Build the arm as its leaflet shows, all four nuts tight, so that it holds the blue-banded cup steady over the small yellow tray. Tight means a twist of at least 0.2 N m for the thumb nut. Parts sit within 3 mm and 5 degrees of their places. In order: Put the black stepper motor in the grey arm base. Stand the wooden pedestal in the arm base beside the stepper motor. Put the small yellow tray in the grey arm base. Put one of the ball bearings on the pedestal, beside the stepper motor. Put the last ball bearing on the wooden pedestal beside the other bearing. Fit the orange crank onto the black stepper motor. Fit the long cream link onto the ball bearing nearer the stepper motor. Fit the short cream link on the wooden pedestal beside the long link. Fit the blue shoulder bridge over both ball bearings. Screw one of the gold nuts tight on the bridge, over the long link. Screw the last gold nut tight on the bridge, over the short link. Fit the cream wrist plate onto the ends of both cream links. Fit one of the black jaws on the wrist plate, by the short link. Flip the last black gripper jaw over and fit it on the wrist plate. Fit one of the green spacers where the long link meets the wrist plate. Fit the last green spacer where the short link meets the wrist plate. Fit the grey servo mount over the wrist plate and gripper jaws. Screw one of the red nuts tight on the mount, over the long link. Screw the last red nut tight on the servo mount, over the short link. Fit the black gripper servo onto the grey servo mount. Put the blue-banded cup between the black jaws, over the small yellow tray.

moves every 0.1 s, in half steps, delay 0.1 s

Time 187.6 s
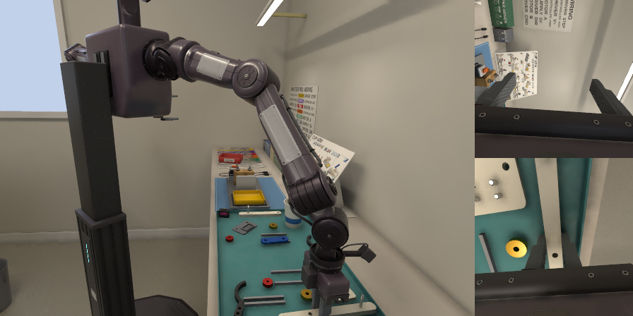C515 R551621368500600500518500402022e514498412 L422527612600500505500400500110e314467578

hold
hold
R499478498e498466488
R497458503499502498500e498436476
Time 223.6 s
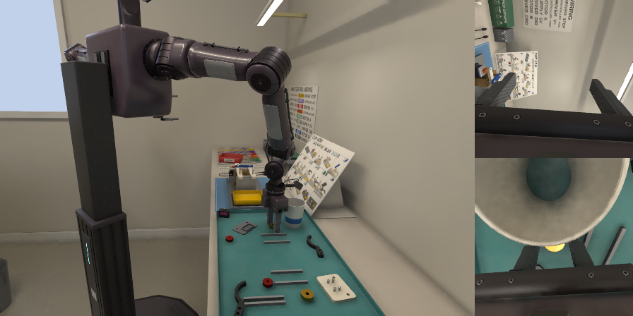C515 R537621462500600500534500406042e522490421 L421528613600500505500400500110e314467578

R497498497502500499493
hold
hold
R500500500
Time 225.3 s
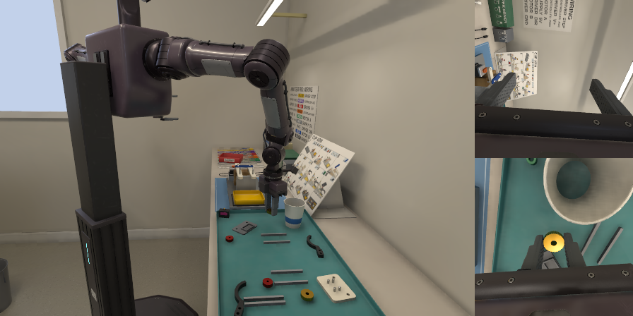C515 R535608471501600501553500415029e521486418 L421527612600500505500400500110e314467578

R470452596498438501500e533494566
R471452598500436500500
R470454594500436500500
R470456594500438500500
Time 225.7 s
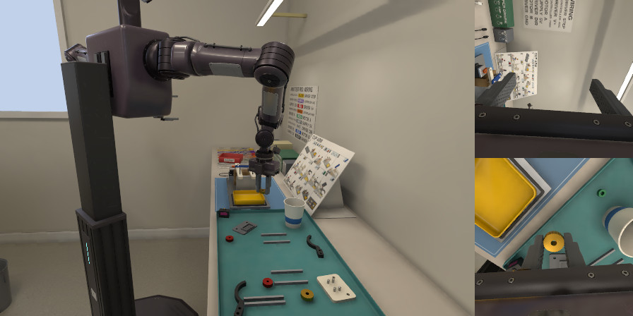C515 R529598492501600500586499449029e527486431 L421528613600500505500400500110e314467577

R471456595500438500500
R471458598500436500500
R471460598498436501500
R471460598501436502500
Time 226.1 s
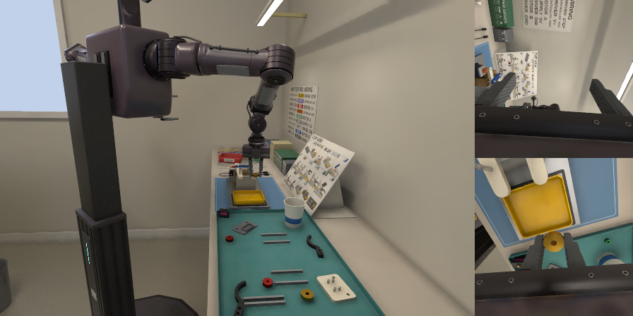C515 R522588514501600500600499495029e531484449 L421528613600500505500400500110e314467577

R469462599501434502500
R471462598500434500500e490476603
R471464598500434500500e482474602
R471466598500434500500e472476602
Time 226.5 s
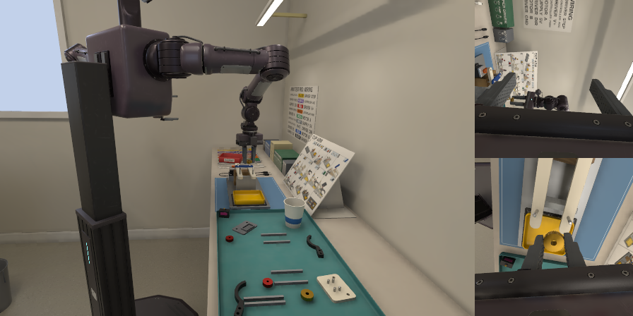C515 R516580536500600499590500544029e531480471 L421528613600500505500400500110e314467577

R471470598502436499500
R471482595503436500500
R474506585501440502500
R484544557500462500500
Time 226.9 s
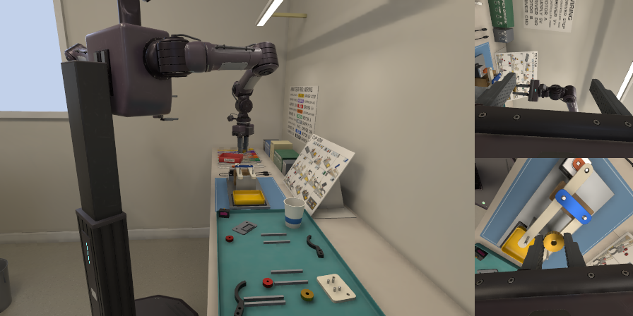C515 R509574558500600500558500582029e523476491 L421528613600500505500400501110e314467578

R494572521502484499500
R500562500
R502536493
R501514494
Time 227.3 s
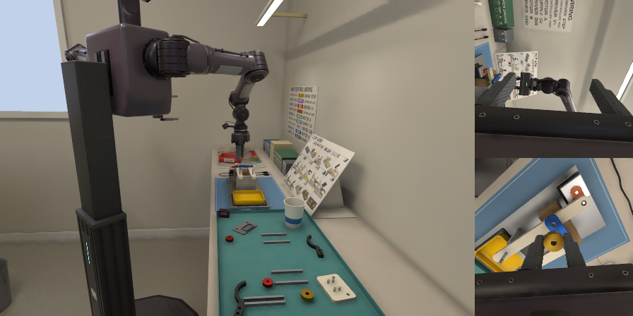C515 R507586566500600500542500591029e518482501 L421528613600500505500400501110e314467578

R499504496500500500500
hold
hold
hold
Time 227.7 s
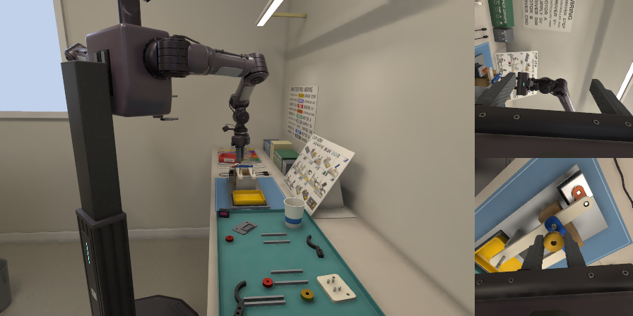C515 R507588566500600500542500591029e517483501 L421528613600500505500400500110e314467578

R502498496
R502498493
R504496492
hold
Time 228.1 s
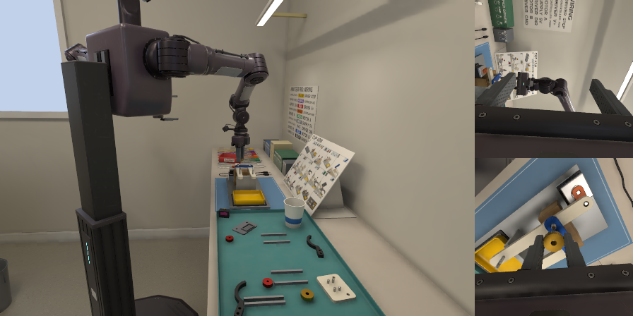C515 R507588566500600500542500591029e517483501 L421528613600500505500400500110e314467578

R500498497
hold
hold
R491506502
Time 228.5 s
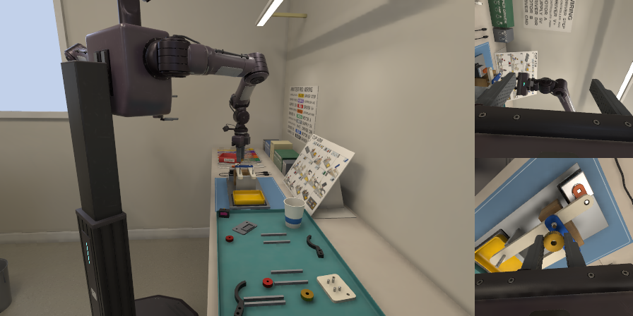C515 R508588566500600500542500591029e518483501 L421528613600500505500400500110e314467578

R485514507
R487516506
R490514503
R494512499
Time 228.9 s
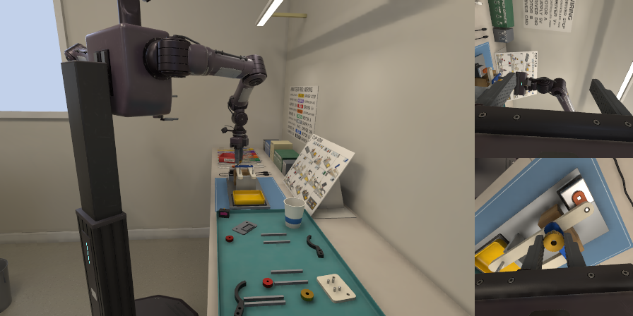C515 R505591567500600500542500591029e516485503 L421528613600500505500400500110e314467578

R499508496
R500504497501500502500
hold
hold
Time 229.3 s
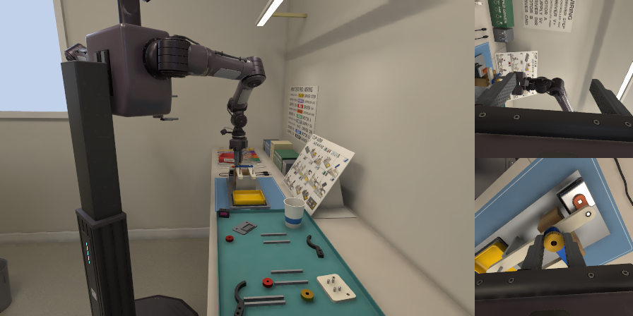C515 R505593568500600500542500591029e515486504 L421528613600500505500400500110e314467578

hold
R500500497500548500500
R500502497500598500500
R500502497500616500500
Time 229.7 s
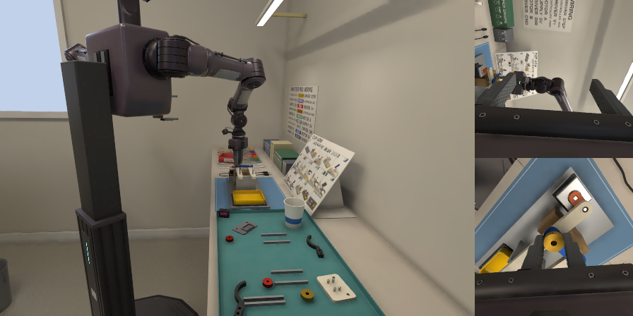C515 R505593568500600500571500571029e516489503 L421528613600500505500400500110e314467578

R500502497500616500500
R500502497500618500500
R500502497500618500500
R500502497500618500500
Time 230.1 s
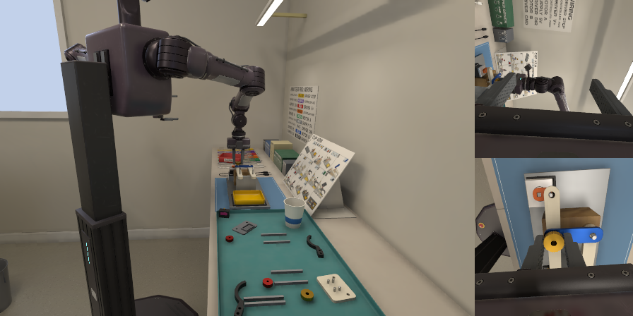C515 R505593568500600500600500501029e516494501 L421528613600500505500400500110e314467578

R500502497500618500500
R500500497500618500500
R500500497500618500500
R500500497500618500500e498506501
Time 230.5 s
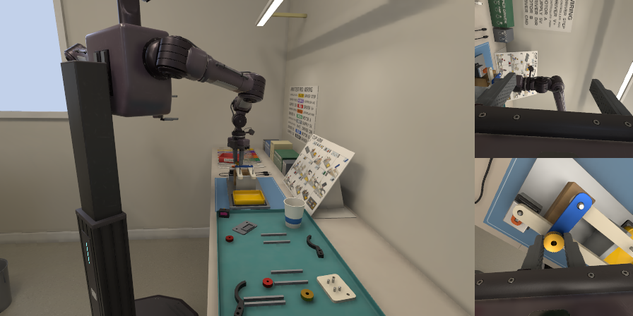C515 R505593568500600500564500423029e516500499 L421528613600500505500400500110e314467578

R500500497500616500500e499498506
R500500497500616500500e498500504
R500500497500616500500e497500505
R500502497500616500500e495502507
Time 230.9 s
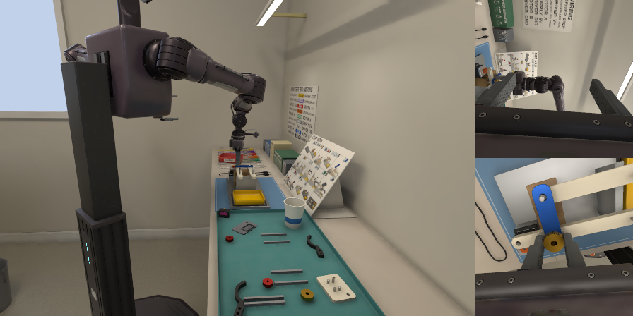C515 R505593567500600500482500402029e516501498 L421528613600500505500400500110e314467577

R500502497500616500500e497500505
R500502497500616500500e495504507
R500502497500616500500e495504507
R499502496500618500500e497500505
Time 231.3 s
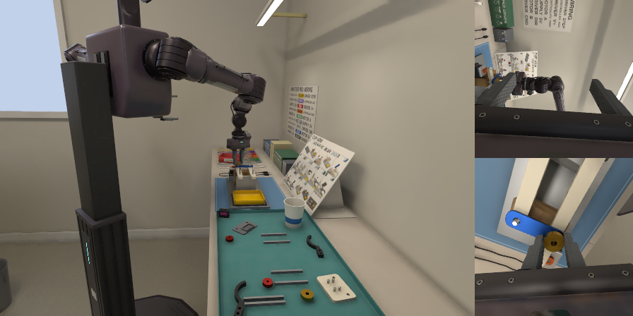C515 R505593567500600500413500451029e516501498 L421528613600500505500400500110e314467577

R499502496500618500500e497502505
R499502496498616501500e495500507
R499502496500616500500e495504504
R500502497500616500500e495502507
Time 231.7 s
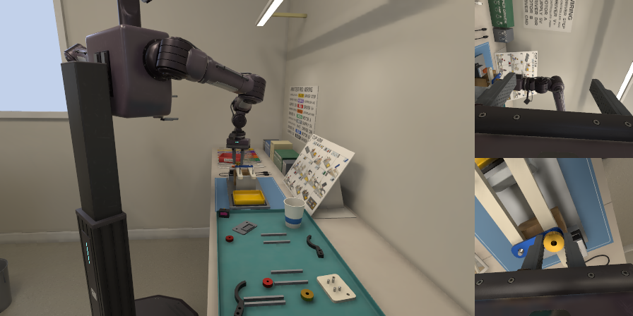C515 R505593567500600500412500547029e516501498 L421528613600500505500400500110e314467577

R500502497500608500510
R500502497500568500508
hold
hold
